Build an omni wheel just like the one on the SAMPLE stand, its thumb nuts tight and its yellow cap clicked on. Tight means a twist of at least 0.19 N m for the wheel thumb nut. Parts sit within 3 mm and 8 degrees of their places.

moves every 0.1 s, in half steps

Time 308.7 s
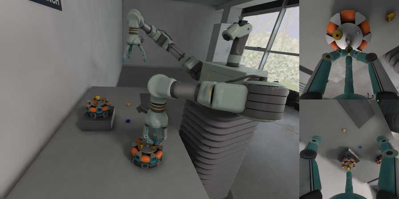C524 R472537492500600500540500408142t500418647i571541647m429541647e521504535 L509599366500600500503500600006t500511646i510494647m491494646e566530325

L502498499500350500500
L502498499500352500500
L503498501500352500500
L504498500500352500500
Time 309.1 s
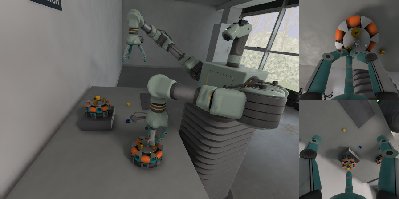C524 R472537491500600500540500408142t500418647i571541647m429541647e521504535 L509599366500600500425500566006t500511646i510494647m490494646e566534324

L504498498500350500500
L504498498500350500500
L504498498500350500500
L502498499500352500500
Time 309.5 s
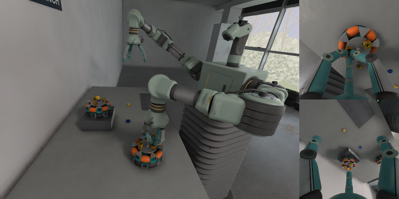C524 R472537491500600500540500408142t500418647i571541647m429541647e521504535 L509599366500600500402500483006t500511646i510494647m490494646e566538324

L504498500500352500500
L503498501500352500500
L503498501500350500500
L502498499502350499500e493540503
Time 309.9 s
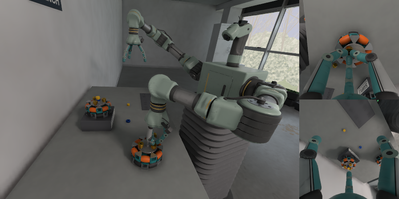C524 R472537491500600500540500408142t500418647i571541647m429541647e521504535 L509599366500600500442500419006t500511646i510494647m490494646e566543324

L504498498502350499500
L504498498500352500500
L504498498500352500500
L503498501500352500500
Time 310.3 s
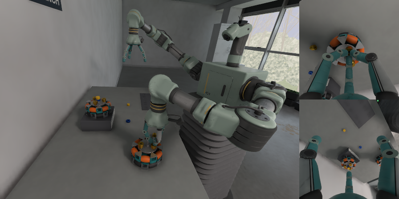C524 R472537491500600500540500408142t500418647i571541647m429541647e521504535 L509599366500600500526500403006t500511646i510494647m490494646e565549324

L503498501500350500500
L503502501502350499500
L504504498500358500500
L504510498500400500500
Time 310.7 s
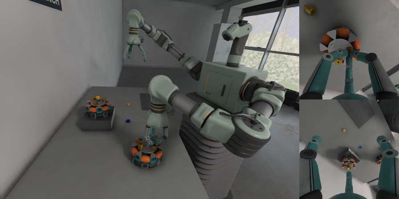C524 R472537492500600500540500408142t500418647i571541647m429541647e521504535 L509600366500600500595500467006t500511646i510494647m490494646e564555325

L504514498500456500500
L502510499500534500500
L502506499500594500500
L502506499500634500500e499476498
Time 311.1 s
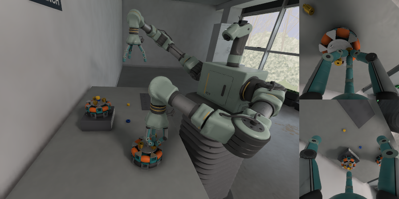C524 R472536492500600500540500408142t500418647i571541647m429541647e521504535 L509601366500600500587500450006t500512647i509494646m490496646e564556325

L504506498500648500500
L504506498500652500500i500500501m500498501
L504506498500652500500
L504506498500652500500m500497501
